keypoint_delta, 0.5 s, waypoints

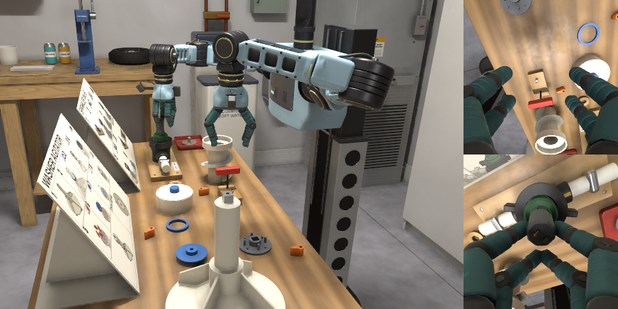R -212 414 1332, 0 100 0, 14 0 99, 21, tips 19 -18 130, 19 19 131, -19 5 130, -19 -4 130. L 3 339 966, 0 100 1, -100 0 -2, 59, tips 19 38 131, 19 -38 131, -19 -38 131, -19 38 131. Base. Camera 568, 1 37 93, 100 -2 0

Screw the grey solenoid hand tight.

R498500494492500518508500482t500526487i500462477m500466473r500534473 L500499500495501501504501502t500500500i500500500m500500500r500500500 B500500500
